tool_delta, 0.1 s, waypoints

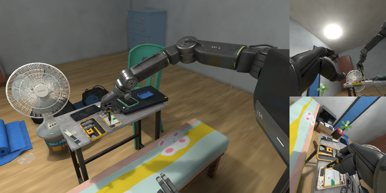R -175 500 709, -4 100 5, -99 -4 -12, 6, tips 12 30 104, 19 49 105, 5 49 104, -9 36 47, -18 35 42. L 58 492 328, -44 19 88, 43 90 1, 40, tips 13 -13 104, 20 -66 105, 5 -66 105, -9 -34 56, -18 -33 50. Camera 602, 0 50 87, 100 0 0

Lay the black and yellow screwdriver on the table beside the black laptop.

R501500502498503442494t502516494i498491497m499491496r501498501l500500500 L500500500500500500499t500500500i500500500m500500500r500500499l500500500
